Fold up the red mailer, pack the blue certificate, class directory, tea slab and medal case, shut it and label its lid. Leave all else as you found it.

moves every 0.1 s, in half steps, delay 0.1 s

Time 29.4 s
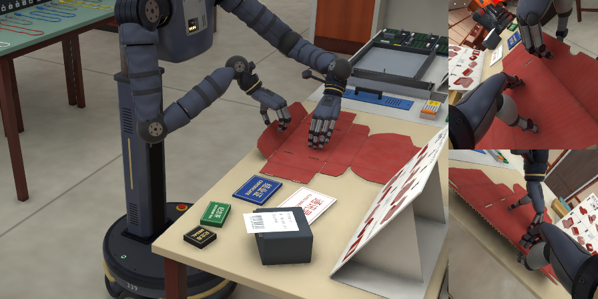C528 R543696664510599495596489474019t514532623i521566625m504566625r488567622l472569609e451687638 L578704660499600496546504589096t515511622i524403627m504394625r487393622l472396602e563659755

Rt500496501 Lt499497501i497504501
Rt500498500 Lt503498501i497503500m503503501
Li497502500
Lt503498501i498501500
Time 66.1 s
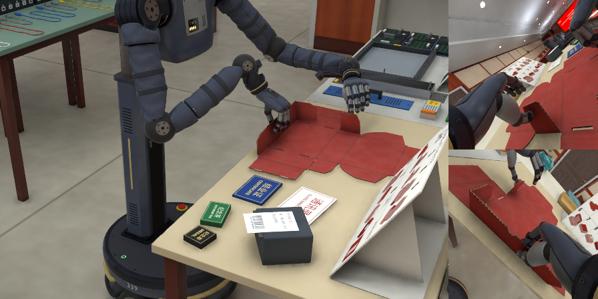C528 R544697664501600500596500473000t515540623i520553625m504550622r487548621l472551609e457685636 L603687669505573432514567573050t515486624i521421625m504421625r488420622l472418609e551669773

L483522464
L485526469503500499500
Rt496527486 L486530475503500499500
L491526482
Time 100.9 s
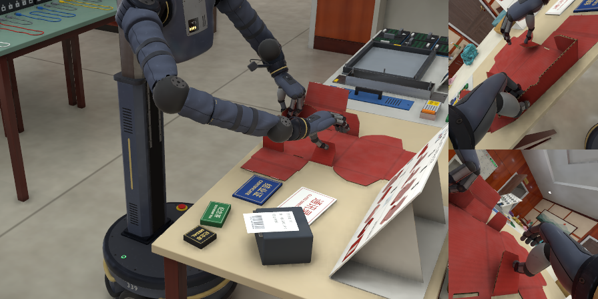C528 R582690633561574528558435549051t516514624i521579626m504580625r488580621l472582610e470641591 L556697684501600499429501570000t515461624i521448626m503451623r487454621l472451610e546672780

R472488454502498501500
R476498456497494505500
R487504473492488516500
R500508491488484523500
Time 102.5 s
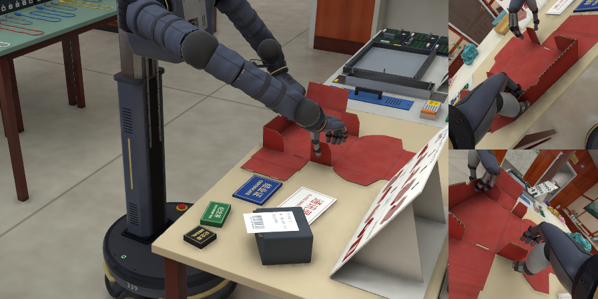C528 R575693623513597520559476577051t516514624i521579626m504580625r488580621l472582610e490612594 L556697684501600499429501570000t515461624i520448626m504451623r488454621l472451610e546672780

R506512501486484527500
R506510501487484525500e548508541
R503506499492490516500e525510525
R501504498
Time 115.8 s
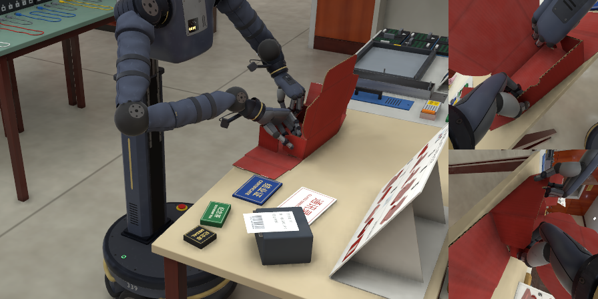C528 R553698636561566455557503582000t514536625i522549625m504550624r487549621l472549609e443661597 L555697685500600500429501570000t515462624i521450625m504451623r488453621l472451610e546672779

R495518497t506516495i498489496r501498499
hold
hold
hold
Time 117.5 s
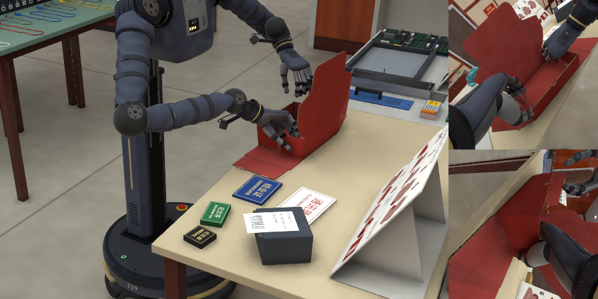C528 R552699636560566455558503581000t515535625i521548625m504550624r488549621l472549609e442661598 L560677695507598481453520586045t515483624i521424625m504424625r488423622l472422609e549653804

L513478539480532491500
L513480539480530491500
L518484534480530491500
L523488530479530493500
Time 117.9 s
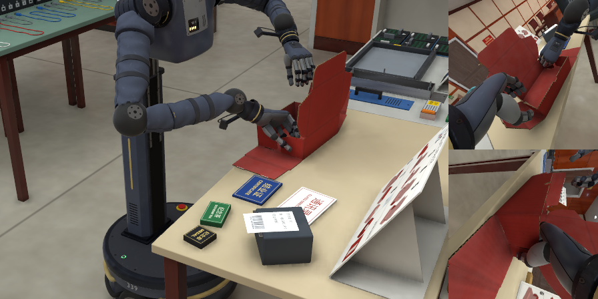C528 R552699636560566455558503581000t515535625i521548625m504550624r488549621l472549609e442661598 L562673702507594467473534590045t515483624i521423625m504423626r488423622l473421609e547636818

L523494521484522496500
L522498514488512498500
L516500508491510500500
Ri500494498m500498499r499500500 L514500507492510498500
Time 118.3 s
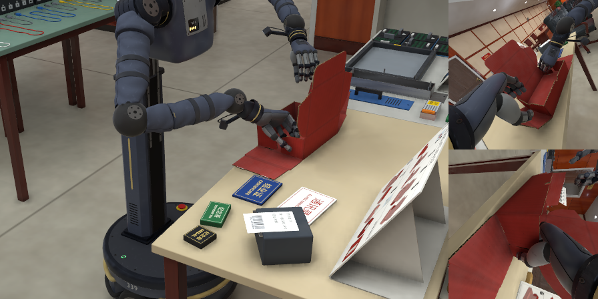C528 R552699636560566455558503581000t515535625i521548625m504550624r488549621l472549609e442661598 L567672706505589455487545589045t515483624i521423625m504423626r488423622l473421609e546620824

L513502509492510498500
L516504508491512500500
Ri498492497r501499500 L526506511487516500500
L535508512483520498500
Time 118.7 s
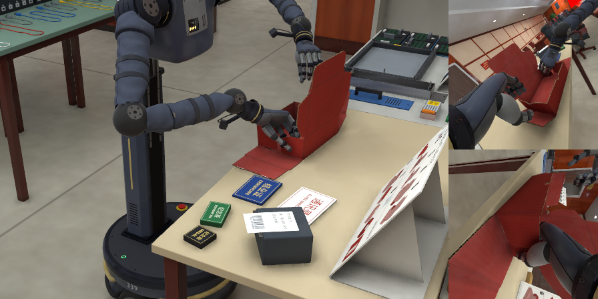C528 R552699636560566455558503581000t515536625i522549625m504550624r487550621l472549609e442661598 L570672708501586450495550586045t515483624i521423625m504423626r488423622l473421609e546620825

L543508513480524499500
L549512515478528499500e489594474
L554516517476528499500e491610457
L554518517476528499500e503598443
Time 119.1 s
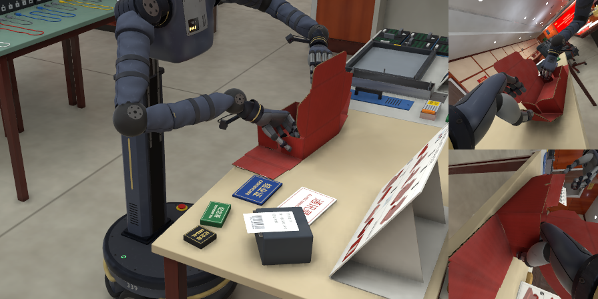C528 R552699636560566455558503582000t515536625i520549625m504550624r488550621l472549609e442661598 L579674711491577437511564576045t515483624i521423625m504423626r488423622l473421609e543635822

L555518516476530499500
L555518516478530499500
L554518513478530499500
L554518513478530499500
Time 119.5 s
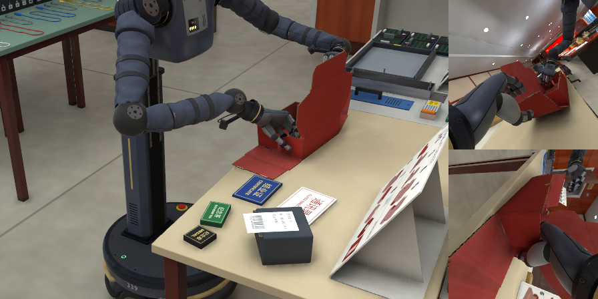C528 R552699636560566455558503581000t515536625i520549625m504550624r488550621l472549609e442661598 L592677715475562426528578556045t515483624i521423625m504423626r488423622l473421609e549655803

L543512509484524501500
L520506501494512499500
hold
Rt505517494i500493497m501497498
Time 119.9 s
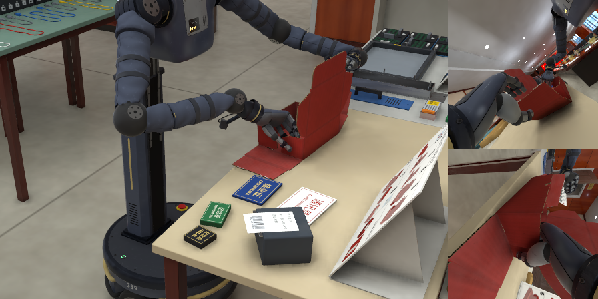C528 R552699636560566455558503581000t515536625i520549625m504550624r488550621l472549609e442661598 L597679716467556424534582546045t515483624i521423625m504423626r488423622l473421609e555657792

hold
hold
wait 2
L503498499
hold
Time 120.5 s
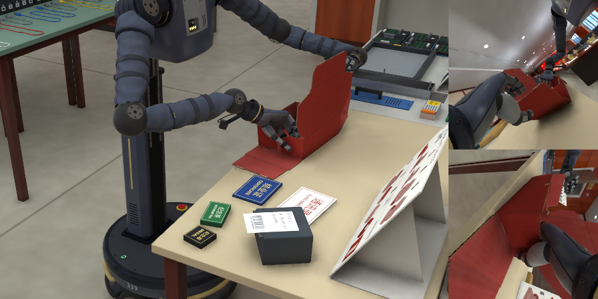C528 R552699636560566455558503581000t515536625i520549625m505550623r488550621l472549609e442661598 L597679716467557424534582546045t515483624i521423625m504423626r488423622l473421609e555657792

hold
hold
Rt505526488i499489495m500495497r500498499 L499530486499502502500
Rt507537480i499483492m500492495r500496498 L494554472
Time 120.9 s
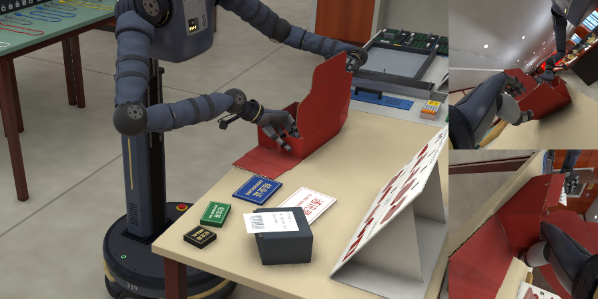C528 R552699636560566455558503581000t515536625i520549625m505550623r488550621l472549609e442661598 L598679716467557424534582546045t515483624i521423625m504423626r488423622l473421609e555657792

Rt507538480i499482492 L486548463500502500500
L476526460
R500506496t507536481i499480491r501496498 L470504459e491510504
L468486458e491504513
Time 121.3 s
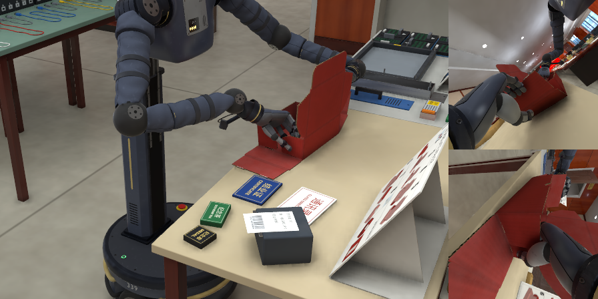C528 R552700637560566455558503582000t515538624i520550625m503550623r487549621l472549609e442661598 L594688707466556425534582546045t515483624i521423625m504423626r488423622l473421609e555661785

L470480459501500498500
L469486456503500499500
L467492455504500497500
L467494455507500495500i501499500
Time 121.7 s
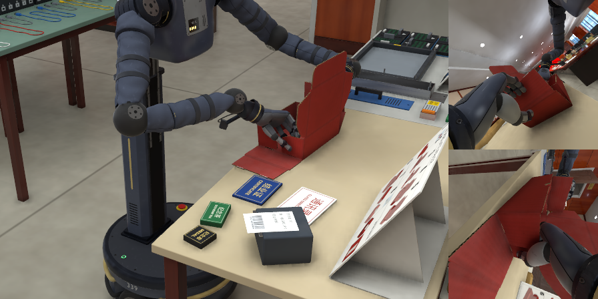C528 R552699637560566455558503582000t516538624i521550625m503550623r487549621l472549609e442661598 L587684698466558426535581547045t515483624i521424625m504423626r488423622l473421609e553662787

L469502456511500492500
L471508460515500490500
L476512465519500485500i500500501e508488506
R500506496 L481514472523500483500
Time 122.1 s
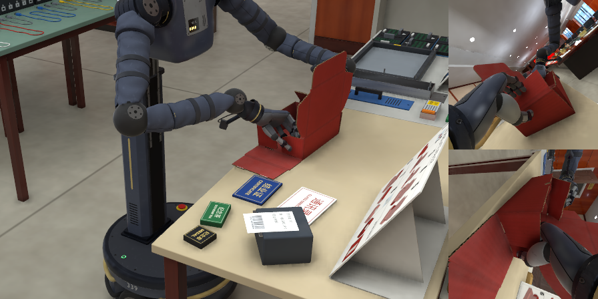C528 R552699637560566455558503582000t516538624i521550625m503550623r487549621l472549609e442661598 L580686689471569433542572556046t515483624i521422625m504423626r488423622l473421609e553662788

L487514477526500480500
L491516482529500479500i500502500
L497514485530498477500
L499516486530498477500
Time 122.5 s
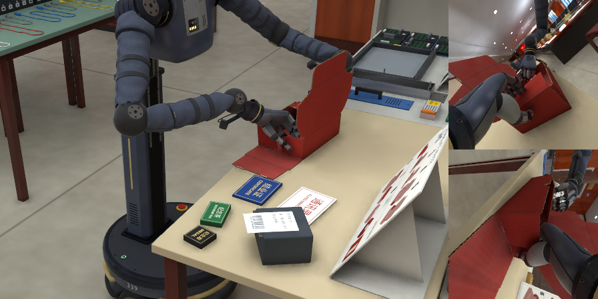C528 R552699636560566455558503582000t516538624i521550625m503550623r487549621l472549609e442661598 L578689685481583447550554567046t515483624i521423626m504423626r488423622l473421609e556659788

Rt505536481m502491495 L502516488530500477500
L504516488530500477500
L508520489528500481500i499502499
L512524490527500483500
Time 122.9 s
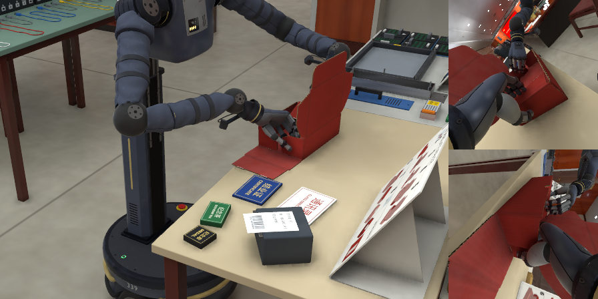C528 R552699636560566455558503582000t515538624i521550625m504550623r487549621l472549609e442661598 L579693684497594467557529577046t515483624i521422626m504423626r488423622l473421609e561654786

L514530494528502485500
R502506496 L514530494525502486500
L509518496515500492500i500503500
L504506500
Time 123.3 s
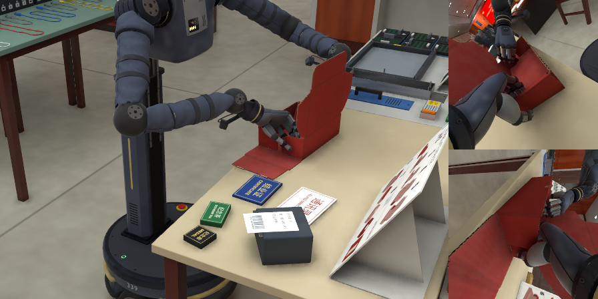C528 R552699636560566455558503582000t515538624i521550625m504550623r487549621l472549609e442661598 L582699683507599485560508580046t515483624i521423625m504423626r488423622l473421609e565651780

hold
hold
L504502502t500496500i500501500r500504500l500505500
L506504506t500495500i501500500r500505500l500506500
L507504508r500505500l500506500e503492506
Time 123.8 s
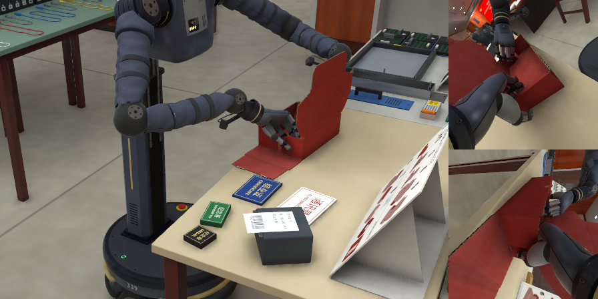C528 R552699636560566455558503582000t515538624i521550625m504550623r487549621l472549609e442661598 L582699683507599486560508580045t515483624i521423625m504423626r488424622l473422609e565651779

L507502508t500496500r499500500l500505500
L507502508t500496500i499500500l500506500
L505504507i499500500
Lt500497500r501501500l500505500
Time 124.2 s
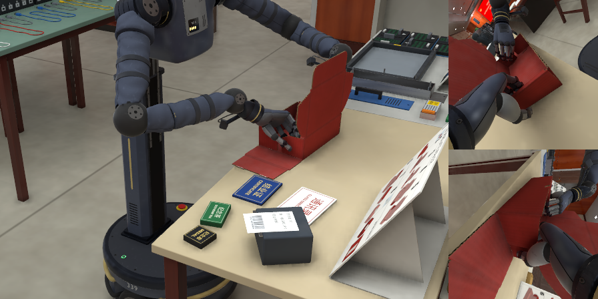C528 R552699636560566455558503582000t515538624i521550625m504550623r487549621l472549609e442661598 L583699684507599486560508580041t515477624i521422625m504422626r487424622l472430609e565650780

L503502504t500497500r501501500l500499500
Lt500497500l500499500
Lt499497500
Lt499497500
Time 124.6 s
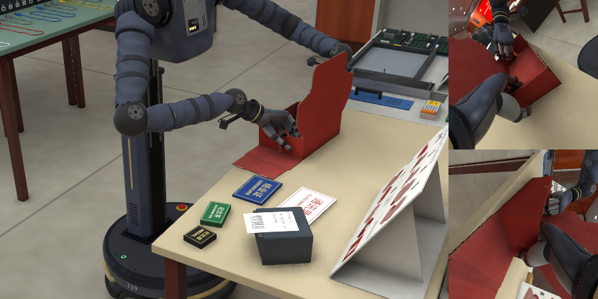C528 R552699636560566455558503582000t515538624i521550625m504550623r487549621l472549609e442661598 L584699685507599486560508580037t516473624i521421625m504422626r488424622l472429609e565650780

Lt500497500
Lt500497500
Lt500497500
hold
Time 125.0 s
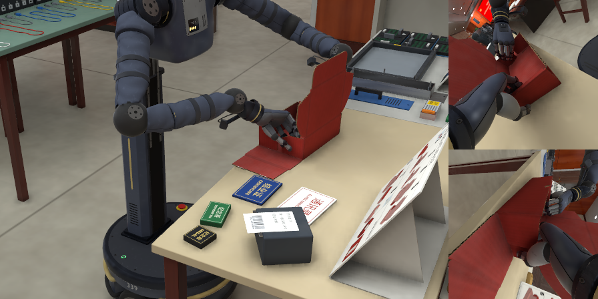C528 R552699636560566455558503582000t515538624i521550625m504550623r487549621l472549609e442661598 L584699685507599486560508580033t515469624i521421625m504422626r488424622l472429609e565650780

Lt500498500
Lt500498500
Lt500497500
hold
Lt500497500
hold
Lt500498500
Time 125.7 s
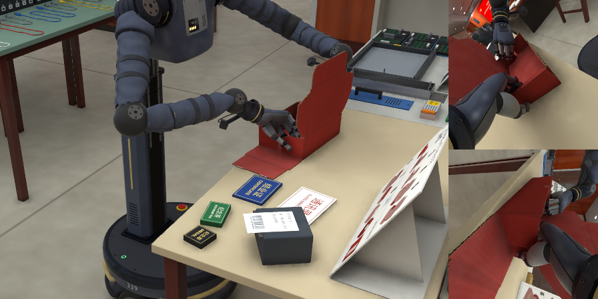C528 R552699636560566455558503582000t515538624i521550625m504550623r487549621l472549609e442661598 L584699685507599486560508580027t515464624i521421625m504422626r488424622l472429609e565650780

Rt504536481i498481491l501500500 Lt500497500
hold
Lt500497500
Lt500501500l500496500
Lt501490496i500507500m500505499r500503499
Lt503477489i500514498m500508498r500504499
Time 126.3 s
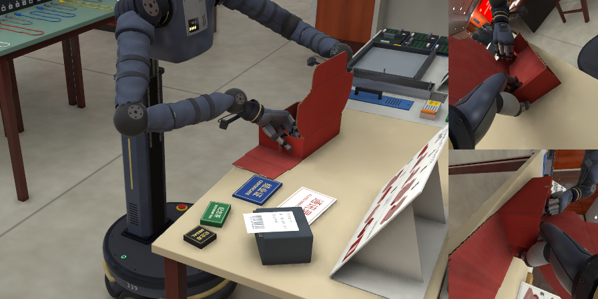C528 R552699637560566455558503582000t515538624i521550625m504550623r487549621l473549609e442661598 L584699685507599486560508580026t515462624i521421625m504422626r488424622l472427609e565650780

Lt504468483i500519496m500511497r500506499l501500500
Ll500501500
Li499517496m500510497l500502500
Lr500506499l500502500
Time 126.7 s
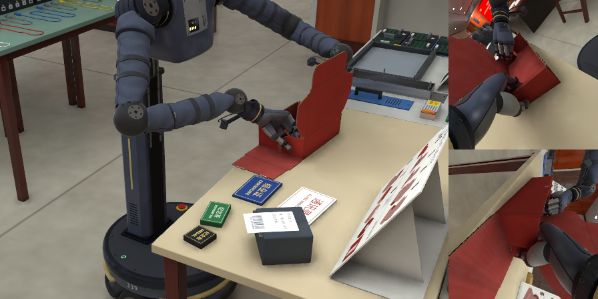C528 R552699637560566455558503582000t515538624i521550625m504550623r487549621l473549609e442661598 L584700685507599486560508580019t516458623i521425625m504425625r487426622l473426609e565650781

hold
hold
hold
hold
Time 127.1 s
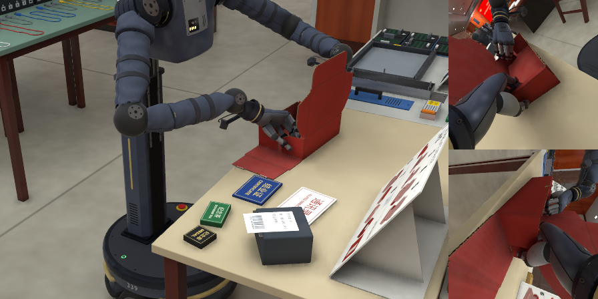C528 R552699636560566455558503582000t515538624i521550625m504550623r487549621l473549609e442661598 L584700685507599486560508580018t516458623i520425625m504425625r487426622l473428609e565650780

hold
hold
hold
hold
hold
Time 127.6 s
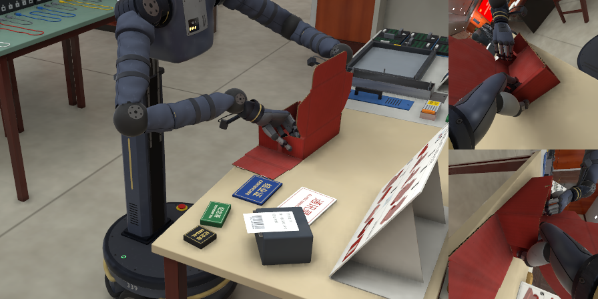C528 R552699636560566455558503582000t515538624i521550625m504550623r487549621l473549609e442661598 L584700685507599486560508580018t516458623i520425625m504425625r487426622l473428609e565650780

Lt503472485m501509498l500499500
hold
hold
L502500501493498505500
L504500502485498510500
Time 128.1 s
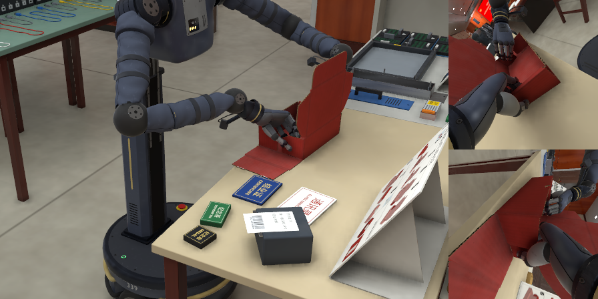C528 R552699636560566455558503581000t515538624i521550625m504550623r487549621l473549609e442661598 L584699685506599485560508580018t515458623i520426625m504425625r487427621l473427609e565651781

L503498504482500513500
L503498504481500515500
L504500502481500515500t503476488r501507499l500502500
L502500501484500514500i500515496m500508497l500503500
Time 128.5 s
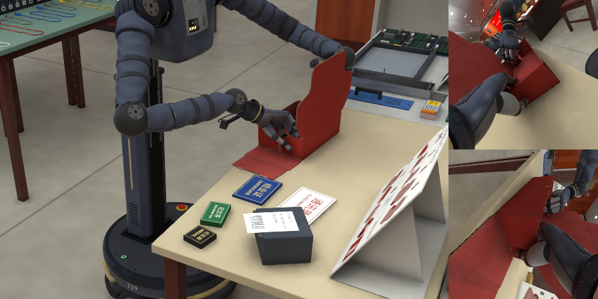C528 R553699636560566455558503581000t515538624i521550626m504549623r488548621l473549609e442661598 L584699686496596472558525577010t515453621i520429625m504428625r487427621l473425609e562654783

L501500498491498509500m500507498r501507498
L501498498496498503500i500512497l500504500
Li500510497m500504499r500506499
Lr500505499l499505500
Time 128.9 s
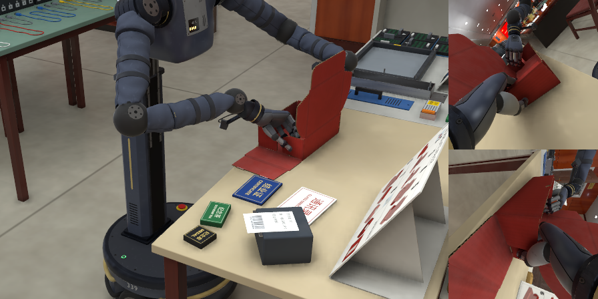C528 R553699636560566455558503581000t515538624i521550626m504549623r488548621l473549609e442661598 L584700685492594467557532576007t515453621i521432624m504431624r488430621l473425609e561655782

hold
Lr500506499
Ll500505500
Lr500505499
Lr501503499
hold
L501498498497498501500
L499498497507498495500r500505499
L498498495518498487500
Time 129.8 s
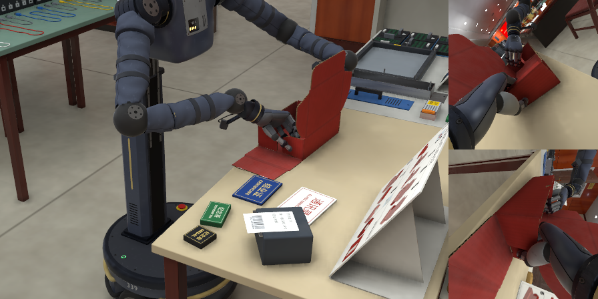C528 R553699636560566455558503581000t515538624i521550626m504549623r488548621l473549609e442661598 L584699685493594467558531576007t515453621i521432624m504431624r488430621l473426609e562655782

L497500494523498483500t503478489i500511497m500505499r500506498
Rt503535481r501498499l499500500 L494502494523498483500r500506498l500504500
L495502497515498490500t503477489
Lt503476488i499512497m500505499
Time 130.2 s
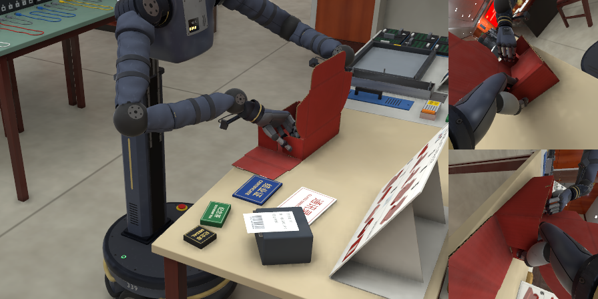C528 R553699636560566455558503581000t515538624i521550626m504549623r488548621l473549609e442661598 L584699685506598484560510579006t516453622i521433624m504432624r488432621l473430609e565651781

Ll500502500
Lt502476487i499513496m500506498
hold
L499500497499498497500t502478490i500512497m500505499l500502500
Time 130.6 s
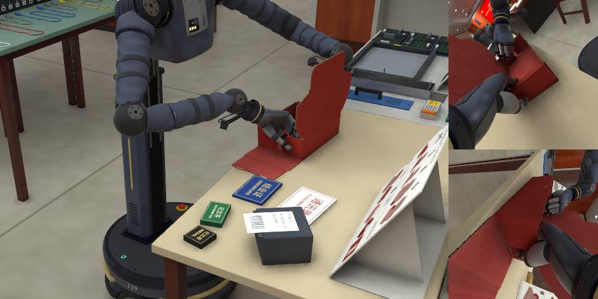C528 R553699636560566455558503581000t515538624i521550626m504549623r488548621l472549609e442661598 L584699685506599484560509580004t516452622i520433624m504432624r487432621l473431609e565651781

L497500496493498487500t501485494i500508499m500503500r501503499
L496500495485498476500t501489496i500505499m500502500r501503500
Ri498479490m501491494r500499499 L494498494481496472500t501492496i500503499m500501499r500502500
L492498494479496471500t500493497i500501500m500500499
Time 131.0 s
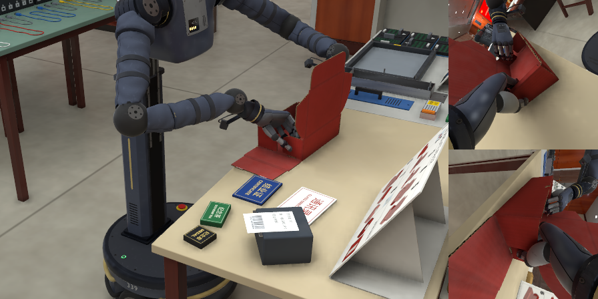C528 R553700636560566455558503581000t515538624i521551626m505549623r488548621l472549609e442661598 L584699684518596478560507580006t515453623i521434624m504433625r488432621l473431609e563651786

L492500494477498470500t500493497i500499500m500499500
L493500496477498470500t500493498m501500500l500501500e480500537
R500504500 L495500497479498471500t500494498i500498500e479500536
L495502497478498473500t501491497i500501500r500501500
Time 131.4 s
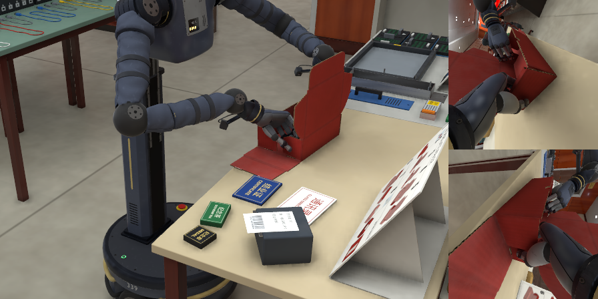C528 R552700636559566455558503581000t516538624i521551626m508549623r488548620l472549609e442661598 L584699683536587466560507580008t515456624i521433624m504432625r487432621l473432609e559652792

L496502498476498472500t500491497i500501500m499500500
L496502500477498470500t500492497i500501500
L496502500477498470500i500499500r500501500
L495502497478498473500
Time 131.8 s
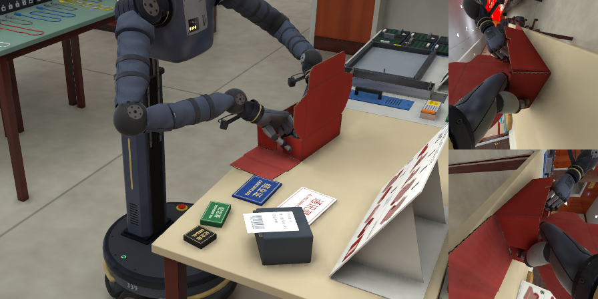C528 R552699636559566455559503581000t516538624i521551626m508549623r488548620l472549609e442661598 L584699683555569453560507580008t516456624i521434624m504432625r487432621l473432609e552654800

L496506498487498482500
L496512498
L496520498
L496526498
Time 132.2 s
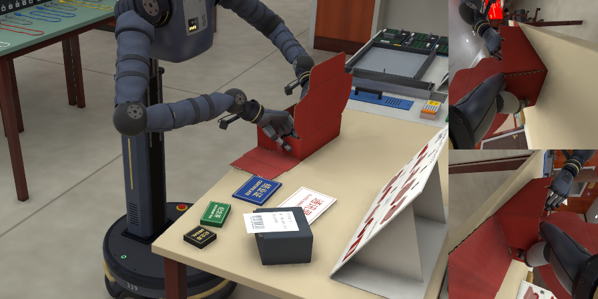C528 R552699636559566455558503581000t516538624i521551626m508549623r488548620l472549609e442661598 L584698682562560449559507580009t517456624i521433624m504432624r487432622l473432609e550655801

L496530500499502497500
L496534500t500492497
hold
L497532501
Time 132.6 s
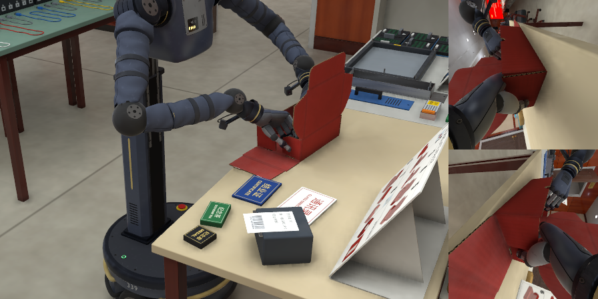C528 R552699636559566454559503581000t516538624i521551626m508549623r488548620l472549609e442661598 L584699682561561449559508580010t514457624i521433624m504432624r487432622l473432609e551655800

hold
hold
Lt502495498i500499500m500499500l500499500
Rt503535482i498480491m497490494r500498499 Lt502508501i500496501m500496501r500496500l499495500
Lt502521501i500492501m500492501r500494500l500490500
